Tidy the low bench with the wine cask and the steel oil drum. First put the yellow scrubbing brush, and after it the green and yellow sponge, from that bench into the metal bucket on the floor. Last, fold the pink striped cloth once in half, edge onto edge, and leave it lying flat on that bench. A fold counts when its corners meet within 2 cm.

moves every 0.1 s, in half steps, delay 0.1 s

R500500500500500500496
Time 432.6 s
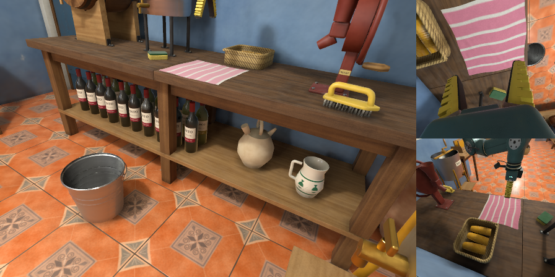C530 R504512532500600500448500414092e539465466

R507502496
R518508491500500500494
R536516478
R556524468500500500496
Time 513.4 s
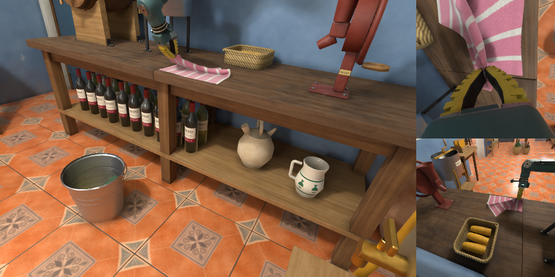C530 R470551519531583547455556431001e405481547

hold
hold
hold
hold
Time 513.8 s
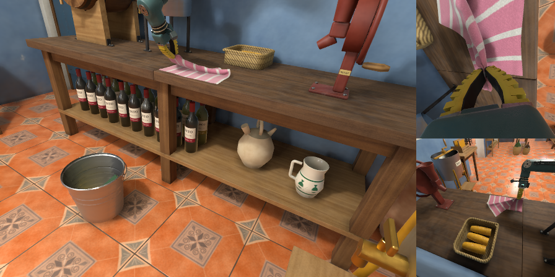C530 R470551519531583547455556431001e405481547

hold
R498504499
R498510496503500499500
R496516491504500498500
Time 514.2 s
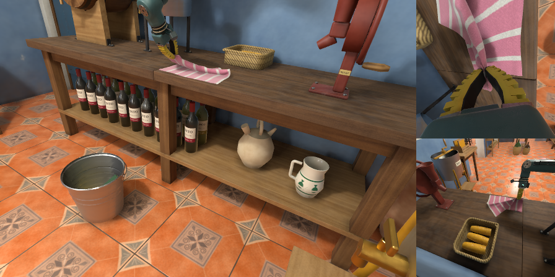C530 R470551519531583547455556431001e405481547

R494522487505502496500
R493528484507502497500
R493528484506500499500
R496524483
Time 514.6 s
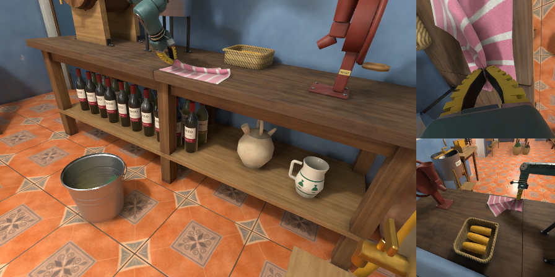C530 R469557516533580551456561434001e413484549

R495520490502500501500
R498514492500500500500
R499508494
hold
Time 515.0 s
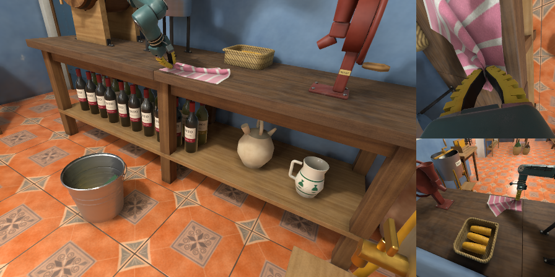C530 R468560513534579551456561434001e418486547

R500500500500500500510
R502496504
R505492508500500500513
R506492509
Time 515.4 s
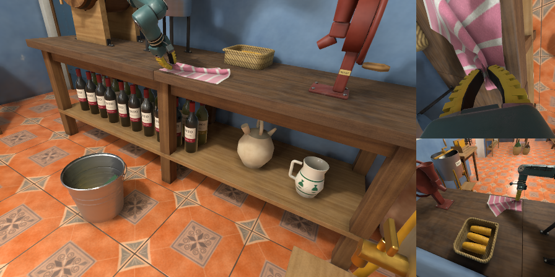C530 R468560514534579551456561434016e418486547

R505494508500500500503
R502496504
hold
R499496497
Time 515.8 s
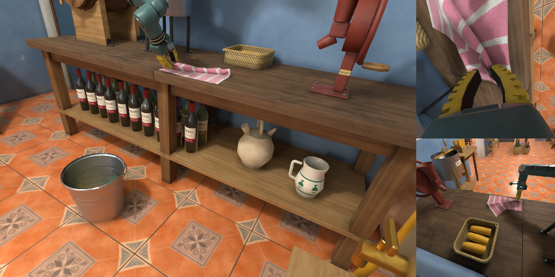C530 R469559515533579551456561434023e416486547

R497492493
R493486489
R491480485500500500503
R488470481
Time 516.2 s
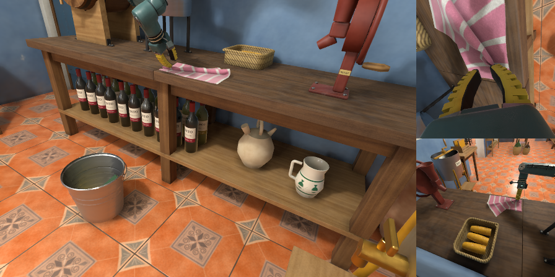C530 R468556513534579551456561434023e417486548

R487462480
R488458481
R491460485
R493470489
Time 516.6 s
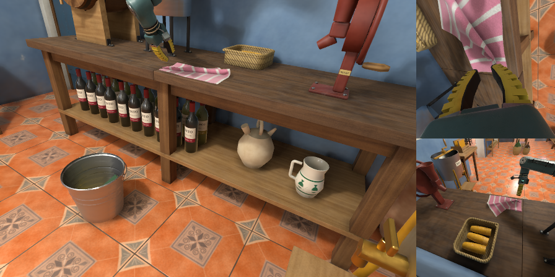C530 R466549509534579551456561434028e421486549

R495478492
hold
hold
hold
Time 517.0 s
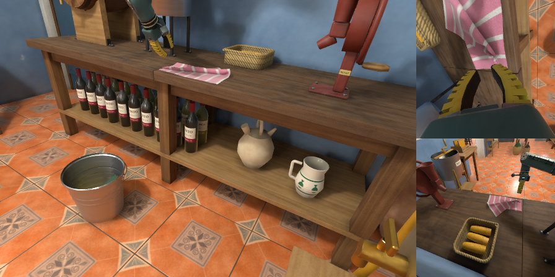C530 R464544508534579551456561434028e423485550

hold
R501504503492498505497
R500510507485498509500
R500516514477496514500
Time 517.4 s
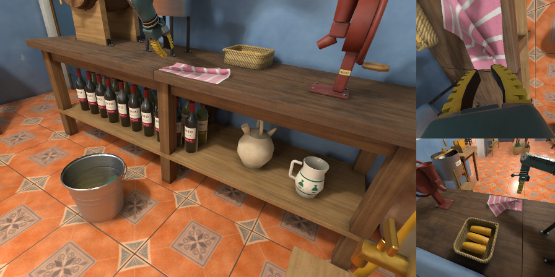C530 R465545508531582549455558432026e421485550

R500520514472496515500
R500518512472496515500
R501514510474496512500
R503514511476496511500
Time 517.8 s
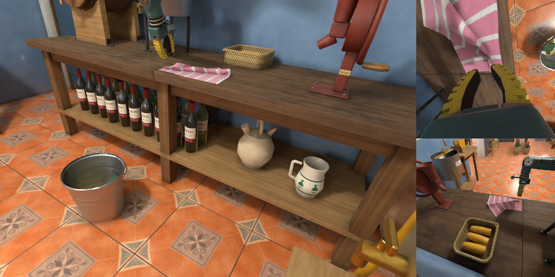C530 R465549511521591535452540422026e404480546

R503516511478496512500
R504516509479496511500
R504516509480496509500
R503520511479496511500
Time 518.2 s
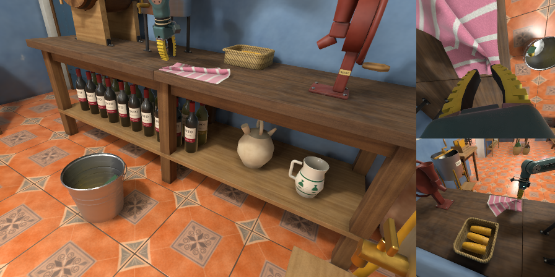C530 R465552513509598517452520415026e390477526

R506522513476496511500
R507520511480496509500
R504514509486498508500
R503508507
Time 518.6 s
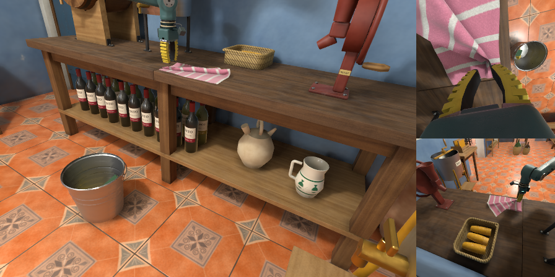C530 R466557516501600502453502412026e394478503

hold
R499500502500500500500
hold
hold
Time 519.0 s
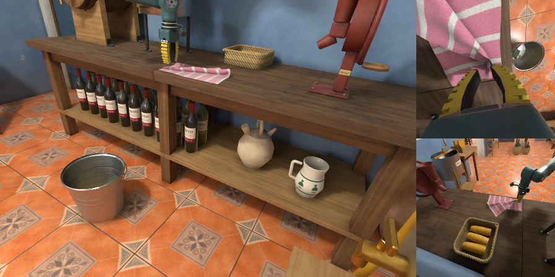C530 R467557516500600500453500412026e396479501

hold
hold
R500500500500502500496
R500502500500506500500
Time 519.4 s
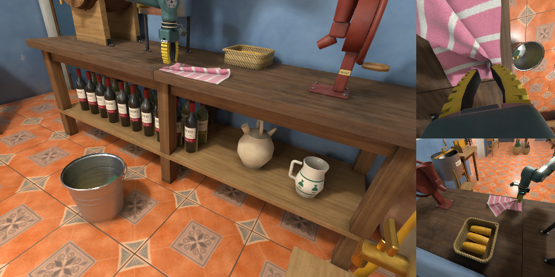C530 R467557516500600500453500412026e396479500

R500504500500512500500
R500506500500518500497
R500508500500520500500
R499510502500518500500
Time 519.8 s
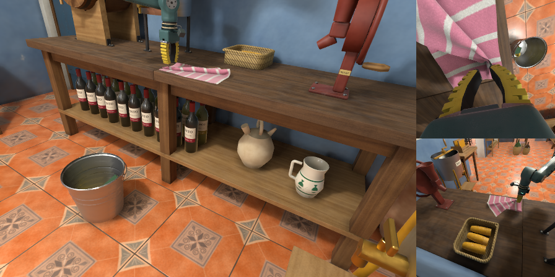C530 R467558516500600500444500417021e396479501

R499512502500514500500
R500514500500510500500
R500514500500506500500
R498514499
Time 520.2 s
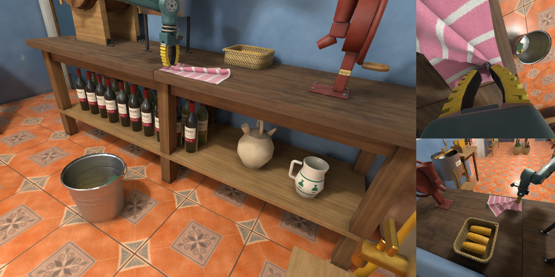C530 R467561516500600500437500422021e397480500

R500510500
R500506500500500500493
R498502499
R496500495500500500490
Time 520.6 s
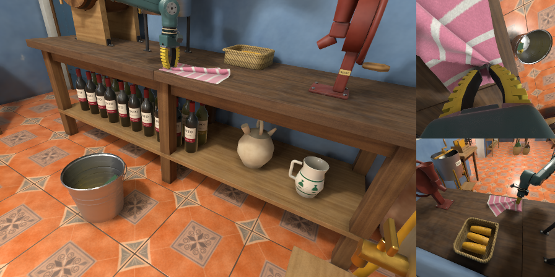C530 R466563516500600500436500423016e398480501

R494500494
R494500494500500500496
R496500495
R496500495
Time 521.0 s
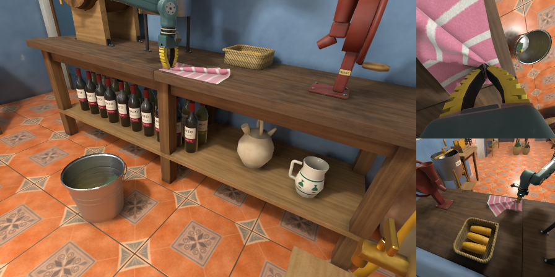C530 R465563515500600500436500423006e397480501

R498500496
hold
hold
R500500500500500500494
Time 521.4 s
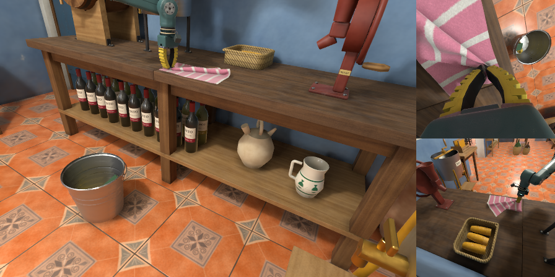C530 R465563515500600500436500423006e396479502

hold
hold
hold
hold
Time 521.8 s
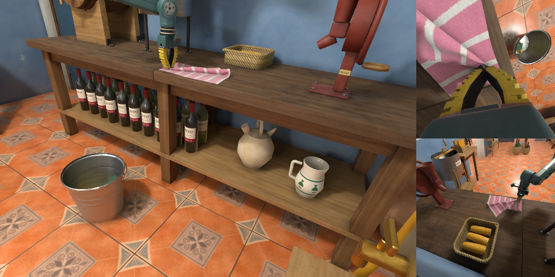C530 R465563515500600500436500423000e396479502

hold
R500498500
R499496497
R498494496
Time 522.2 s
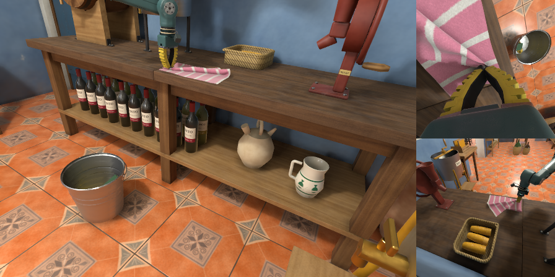C530 R465563514500600500436500423000e396479502

R498490496
R498488496
R498490496
R498494496
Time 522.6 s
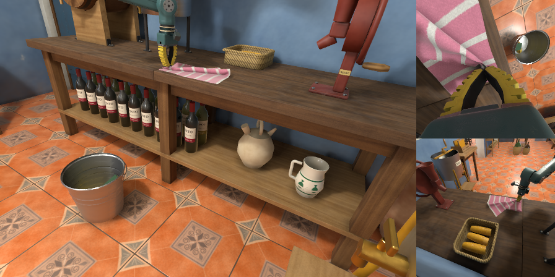C530 R464561514500600500436500423000e395479503

R499496497
hold
R500498500
hold
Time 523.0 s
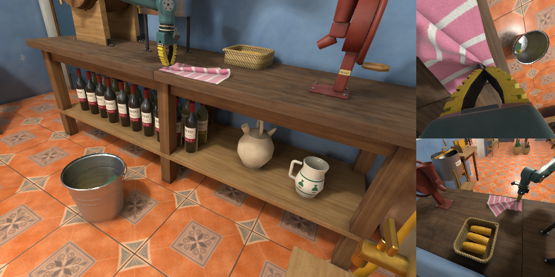C530 R464560513500600500436500423000e394478504

hold
R502500501500500500514
R503498502500500500528
R505498503
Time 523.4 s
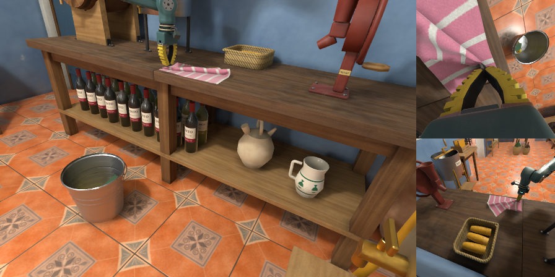C530 R464560513500600500436500423000e394478503

R507496504
R506496506
R505498503501500498500
R502504501
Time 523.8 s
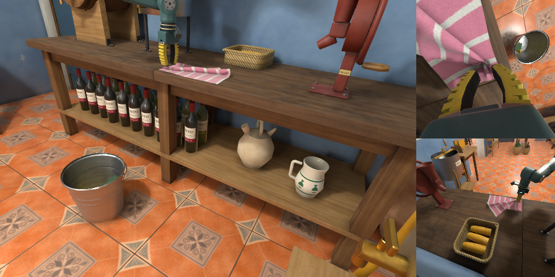C530 R466559514500600500436500423029e395479503

R500510500
R500514500
R502516501
R500516500
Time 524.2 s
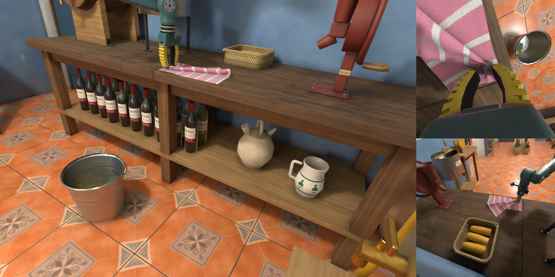C530 R466561514500600500436500423029e395479503

R500512500
R498506499
R500502500
hold
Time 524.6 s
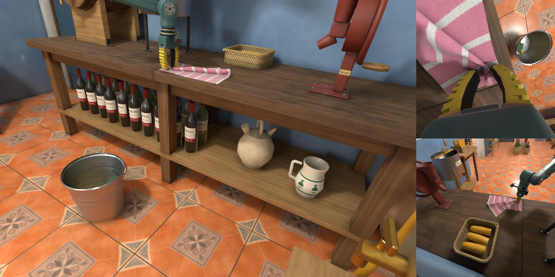C530 R466563514500600500436500423029e396480503

hold
R498500499500500500493
R497500498499500502487
hold
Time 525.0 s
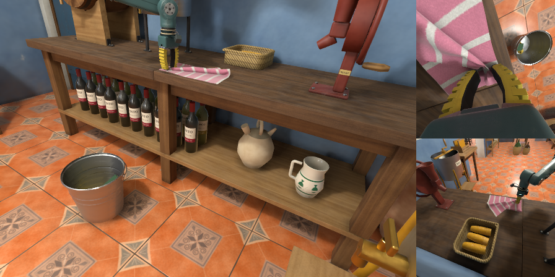C530 R466563514500600500436500423025e396480503

R499498497500500500490
R498500496
R498500496500502500494
R498500496
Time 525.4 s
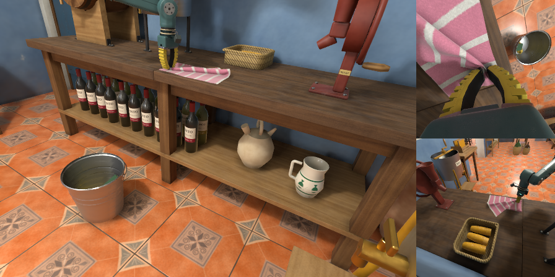C530 R465563514500600500436500423010e395480504

R497500498500500500500
R498500499500498500505
hold
hold
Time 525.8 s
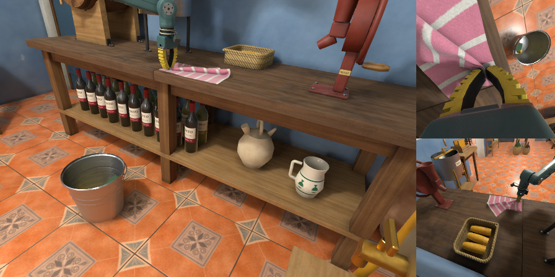C530 R465563513500600500436500423005e395479504

hold
hold
hold
hold
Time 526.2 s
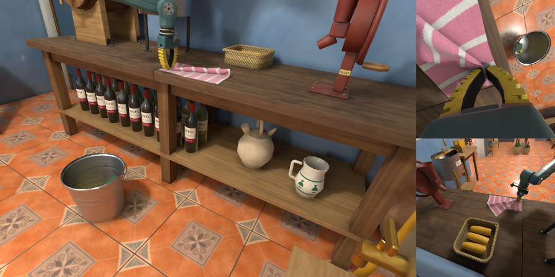C530 R465563513500600500436500423005e395480505

hold
hold
hold
hold
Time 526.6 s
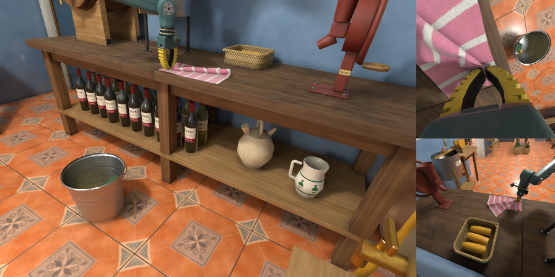C530 R465563513500600500436500423005e395480505

hold
hold
hold
hold
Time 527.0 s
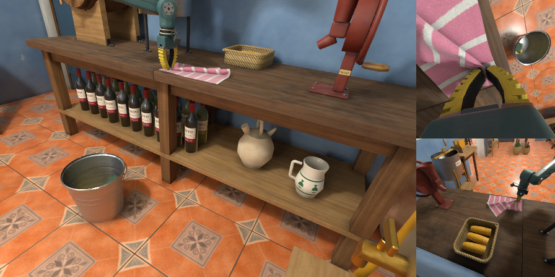C530 R465563513500600500436500423005e395480505

hold
hold
hold
hold
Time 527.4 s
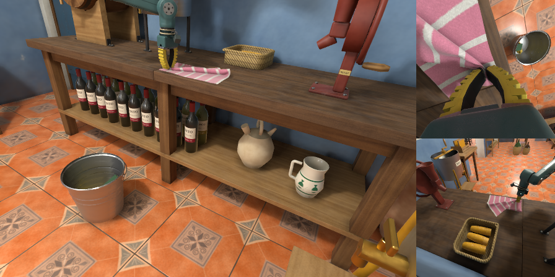C530 R465563513500600500436500423005e395480505

hold
hold
hold
hold
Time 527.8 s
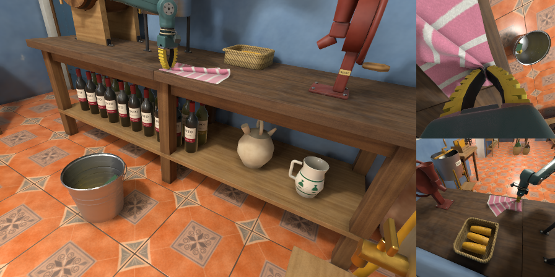C530 R465563513500600500436500423005e395480505

hold
hold
hold
hold
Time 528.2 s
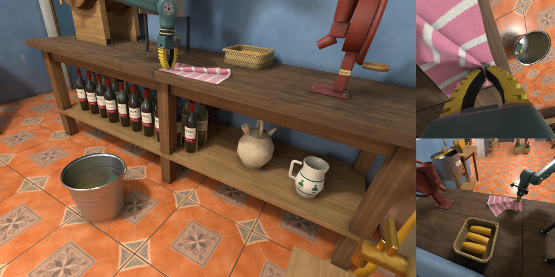C530 R465563513500600500436500423005e395480505

hold
hold
hold
hold
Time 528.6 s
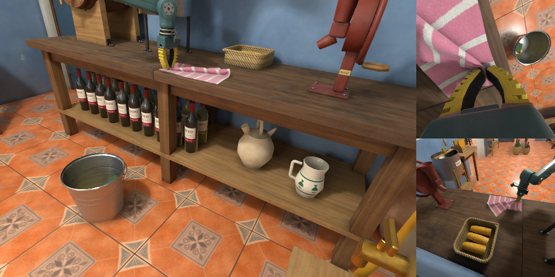C530 R465563513500600500436500423005e395480505

hold
hold
hold
hold
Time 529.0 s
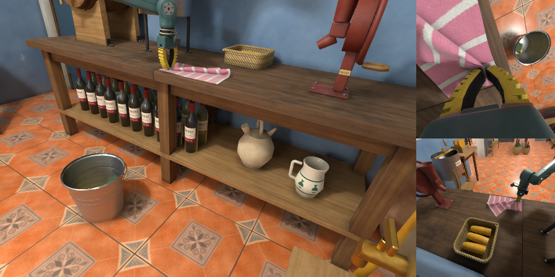C530 R465563513500600500436500423005e395480505

hold
hold
hold
hold
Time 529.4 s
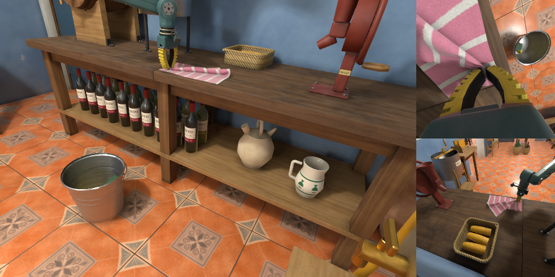C530 R465563513500600500436500423005e395480505

hold
hold
hold
hold
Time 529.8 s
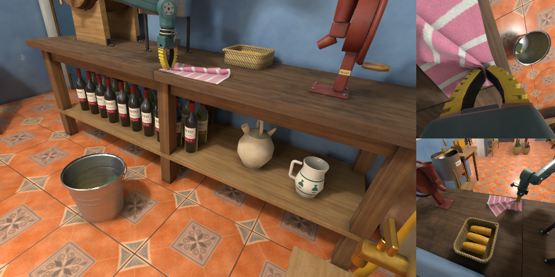C530 R465563513500600500436500423005e395480505

hold
hold
hold
hold
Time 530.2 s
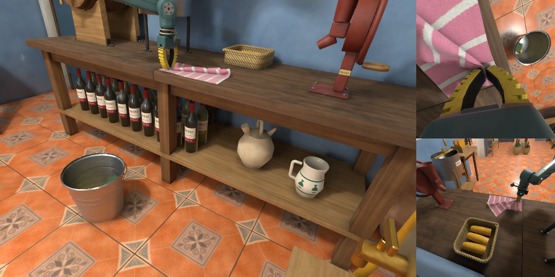C530 R465563513500600500436500423005e395480505

hold
hold
hold
hold
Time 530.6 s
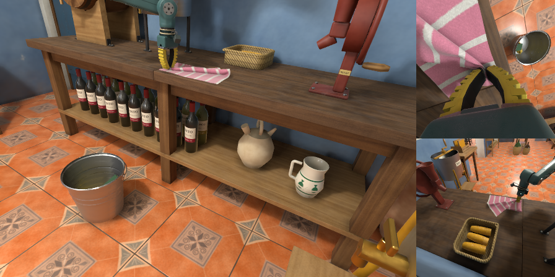C530 R465563513500600500436500423005e395480505

hold
hold
hold
hold
